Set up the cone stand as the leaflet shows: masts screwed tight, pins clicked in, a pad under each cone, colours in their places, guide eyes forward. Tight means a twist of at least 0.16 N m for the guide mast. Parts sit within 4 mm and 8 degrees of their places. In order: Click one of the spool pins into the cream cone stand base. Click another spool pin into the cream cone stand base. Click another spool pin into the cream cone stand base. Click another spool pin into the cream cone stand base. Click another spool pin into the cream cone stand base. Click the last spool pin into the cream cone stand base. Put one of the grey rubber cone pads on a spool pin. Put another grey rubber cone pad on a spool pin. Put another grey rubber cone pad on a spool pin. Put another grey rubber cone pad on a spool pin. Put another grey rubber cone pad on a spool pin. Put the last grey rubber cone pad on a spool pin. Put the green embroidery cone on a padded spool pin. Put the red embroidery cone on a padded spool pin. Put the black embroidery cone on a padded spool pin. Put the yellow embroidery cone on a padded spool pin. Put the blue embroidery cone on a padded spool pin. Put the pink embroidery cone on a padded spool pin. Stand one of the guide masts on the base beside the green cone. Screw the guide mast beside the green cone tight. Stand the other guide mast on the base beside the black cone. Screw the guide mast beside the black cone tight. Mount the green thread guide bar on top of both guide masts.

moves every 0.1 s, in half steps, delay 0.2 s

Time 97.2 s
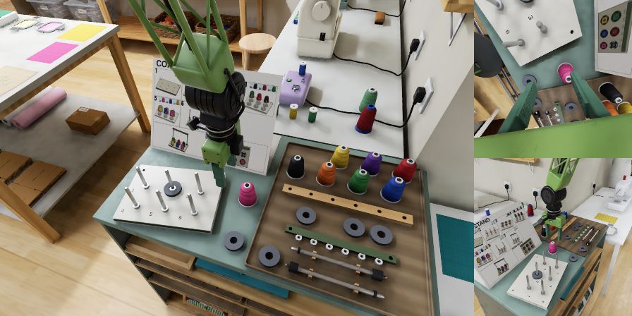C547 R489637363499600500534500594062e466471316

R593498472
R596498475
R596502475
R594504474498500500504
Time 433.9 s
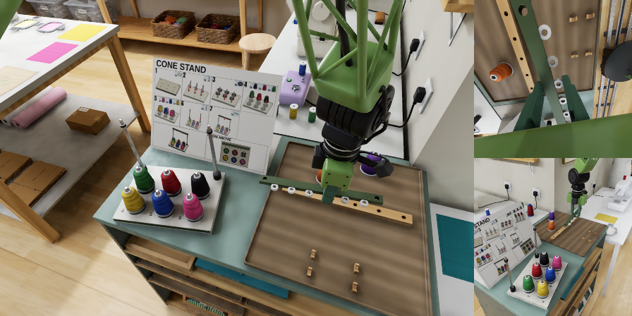C547 R540628343501600500475500403033e492469295

R453434534500492500500
R449442535500492500500
R440456538500494500500
R432470536
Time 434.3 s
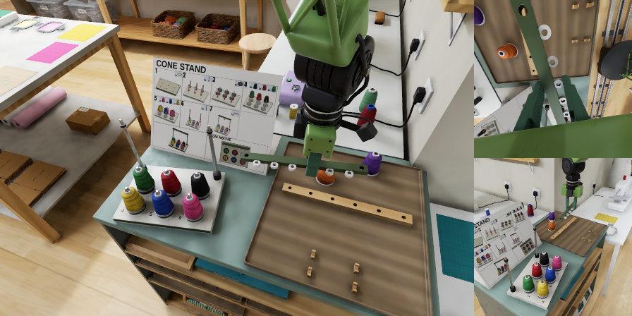C547 R530613351501600500482500402033e481460294

R426482536500498500500
R424492536
R422500537
R417504541
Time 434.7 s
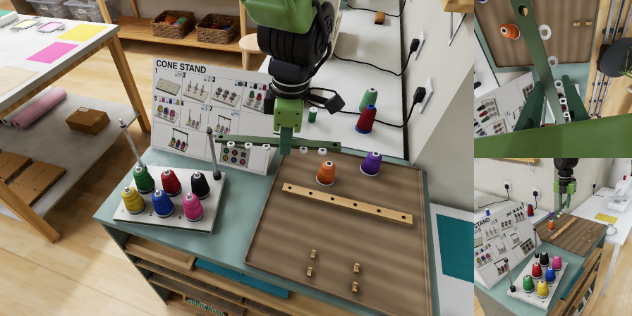C547 R515607359501600500484500401033e470456298

R415502540
R416500536
R418500535
R420498535
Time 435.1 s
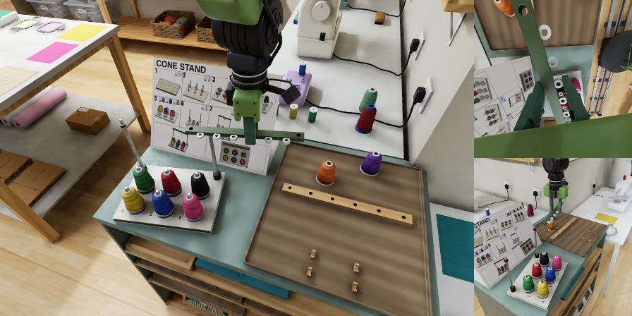C547 R498608367501600500484500401033e460455304

R420498537
R419496539
R417496539
R415498540
